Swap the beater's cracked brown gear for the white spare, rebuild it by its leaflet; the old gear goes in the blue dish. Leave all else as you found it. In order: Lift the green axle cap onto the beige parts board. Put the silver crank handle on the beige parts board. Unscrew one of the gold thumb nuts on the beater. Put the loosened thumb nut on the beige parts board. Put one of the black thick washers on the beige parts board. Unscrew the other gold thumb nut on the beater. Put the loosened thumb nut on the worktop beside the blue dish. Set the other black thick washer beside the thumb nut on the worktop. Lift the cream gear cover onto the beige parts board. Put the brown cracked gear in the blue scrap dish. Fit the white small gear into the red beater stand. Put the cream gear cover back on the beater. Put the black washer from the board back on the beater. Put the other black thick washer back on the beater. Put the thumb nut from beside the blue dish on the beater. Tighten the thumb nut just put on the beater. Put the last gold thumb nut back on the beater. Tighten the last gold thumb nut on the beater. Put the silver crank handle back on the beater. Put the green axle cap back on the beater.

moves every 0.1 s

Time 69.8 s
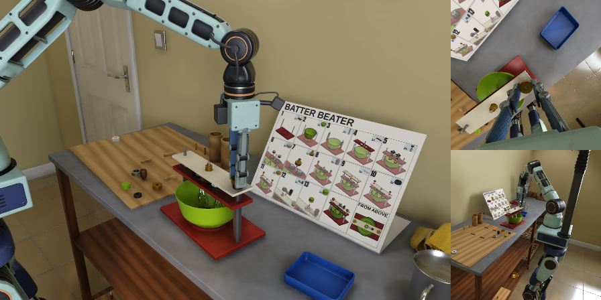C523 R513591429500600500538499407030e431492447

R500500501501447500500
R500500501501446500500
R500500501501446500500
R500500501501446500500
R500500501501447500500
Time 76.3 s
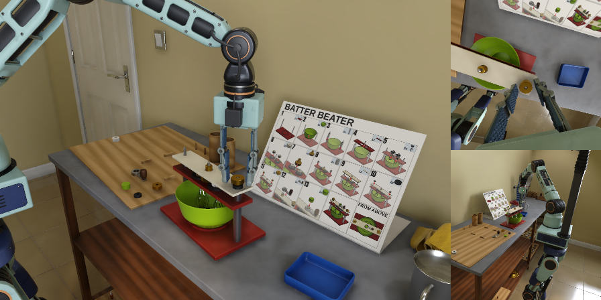C523 R513591429500600500596500472043e431490440

R500500500500555500500
R500500499500555501500
R500500500500554501500
R500501500499553500500
R500500500499542500500
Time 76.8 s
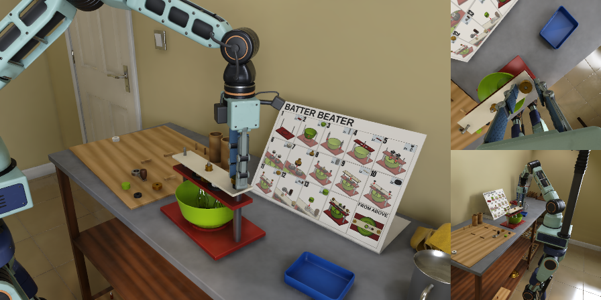C523 R513591429500600500519500402043e431492447

R500500500500528500460
R500500500500514500460
R500500500500504500460
R500500500500500500465
R500500500500500500500
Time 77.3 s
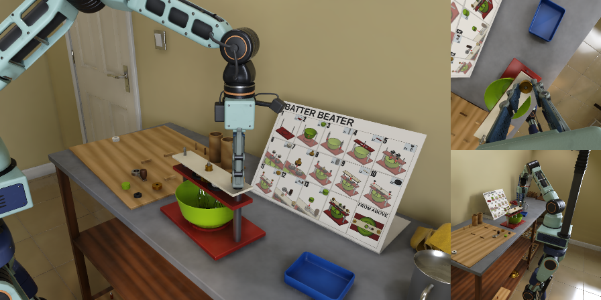C523 R513591429500600500500500400031e432493449

hold
hold
hold
R500500500500477500500
R500500500500453500500e499494485
R500500500500445500500
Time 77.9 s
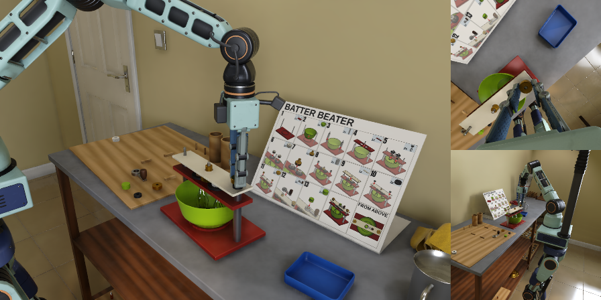C523 R513591429500600500533500406031e431492446

R500500500500445500500
R500500500501445500500
R500500500501444500500
R500500500501444500500
R500500500501445500500
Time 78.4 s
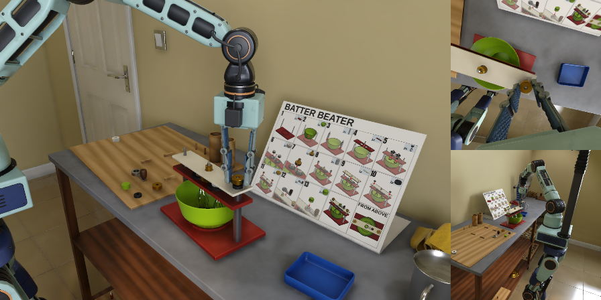C523 R513591429500600499596500471031e431490439

R500500500501444500500
R500500500501445500500
R500500500501445500500
R500500500501444500500
R500500500501444500500
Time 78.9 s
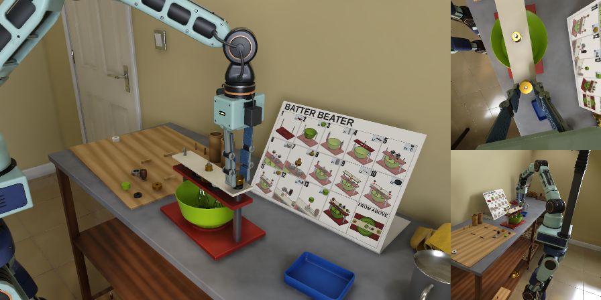C523 R513591429500600500573500568031e431489432

R500500500501445500500
R500500500501444499500
R500500500501445499500e499500483
R500500500501444500500
R500500500501445500500
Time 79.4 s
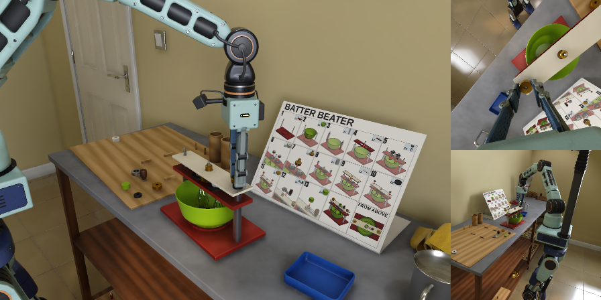C523 R513591429500600499468501595031e431489424

R500500500501444500500
R500500500501445500500
R500500500501445500500
R500500500501445500500
R500500500501445500500
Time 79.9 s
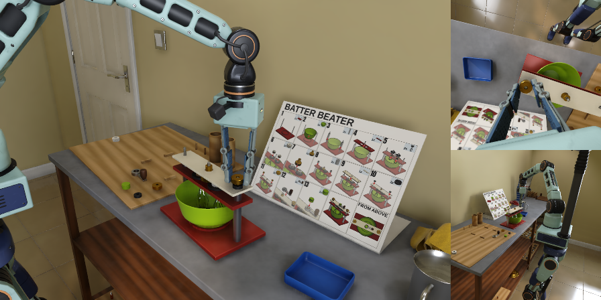C523 R513591429500600499402500521031e431490418

R500500500501444500500
R500500500501444500500e502505483
R500500500500445500500
R500500500500444500500
R500500500500445500500
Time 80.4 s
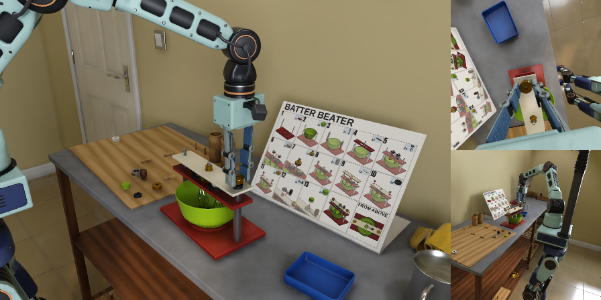C523 R513591429500600500433500426031e432492410

R500500500501445500500
R500500500501447500500
R500500500500458500500
R500500500500471500515
R500500500501486500512
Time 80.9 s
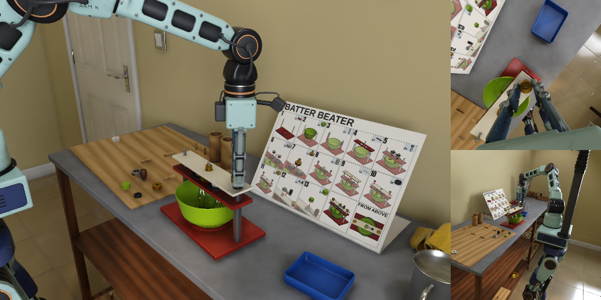C523 R513591429500600499510499401031e433495404

hold
hold
R500500500500500500500
hold
R500500500
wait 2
R500500500500523500500e499498503
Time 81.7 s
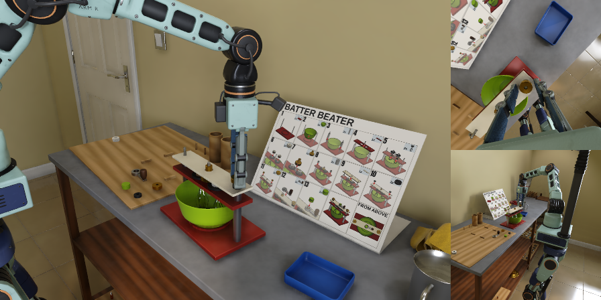C523 R513591429500600500510500401043e433495404

R500500500499546500500
R500500501499555500500
R500500501500556500500
R500500500500556500500
R499500499500555501500
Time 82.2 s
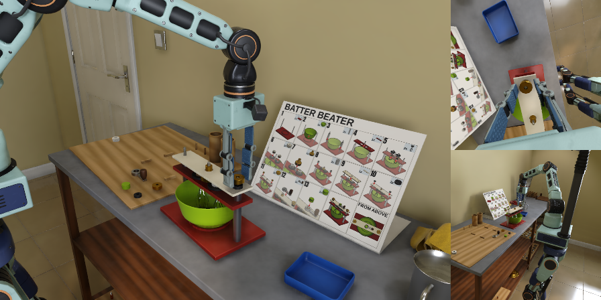C523 R512591429500600500420500440043e432492411

R500500500500554501500
R501499500500555500500
R500500500499556500500e499496511
R499500500499556501500
R500500500500555501500
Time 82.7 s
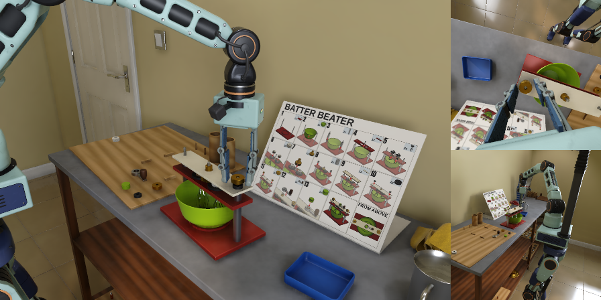C523 R512591429500600500408500539043e431490417

R500500500500554500500
R500500500500555500500
R500500500500556500500
R500500500499556501500
R500500500499556501500
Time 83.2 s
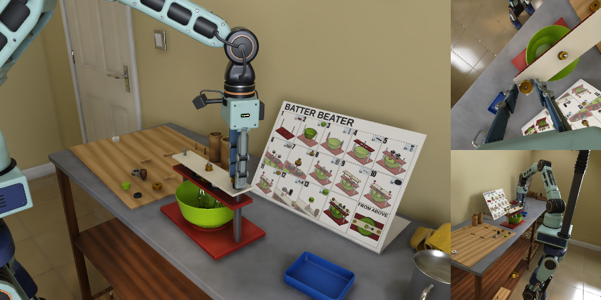C523 R512591429500600500487500599043e431489425

R500500500500555500500
R500500500500554500500
R500500500500555500500
R500500501500555500500
R500500500500556501500
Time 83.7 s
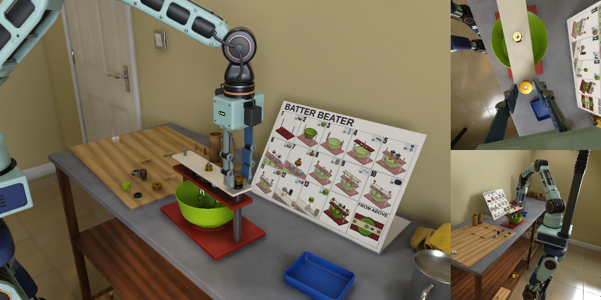C523 R513590429500600501579499562043e431488433

R500500500500556501500e501502510
R500500500499555500500
R500500500499555500500
R500500500500555500500
R500501500500555500500
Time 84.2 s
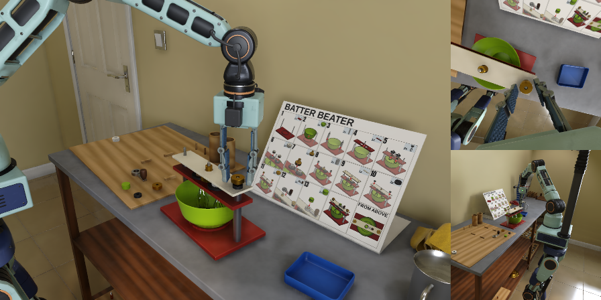C523 R513590429500600500593500463043e431489439

R500500499500555501500
R500500500500555501500
R500500500499556500500
R500500501499554500500
R500500501500541500500
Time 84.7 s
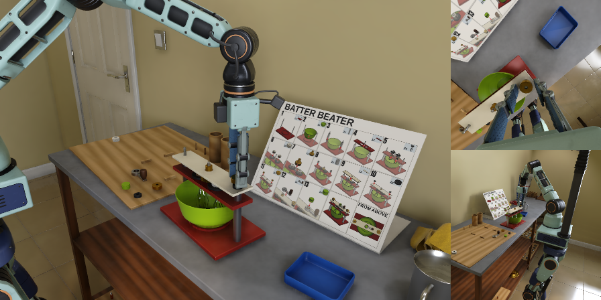C523 R513590429500600500518500402043e431492447

R500500500500528500500
R500500499500514500500
hold
hold
R500501500500499501460
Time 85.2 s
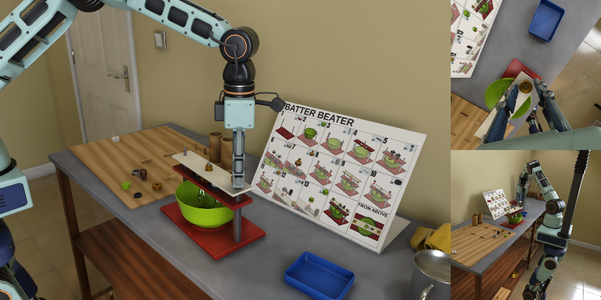C523 R513590429500600500500500400043e431493449

R500500500500500501460
R500500500500500500460
R500500500500500499465
hold
hold
